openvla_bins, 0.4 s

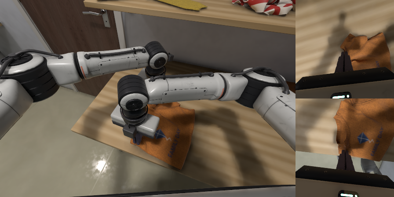R -39 154 467, -2 64 77, 93 29 -22, 2. L 37 11 586, 6 53 85, 87 39 -31, 2. Base. Head -3 52. Camera 1294, 0 -62 -78

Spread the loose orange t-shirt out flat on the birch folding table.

150 116 104 127 127 126 0 146 113 109 146 128 112 0 128 128 128 128 128
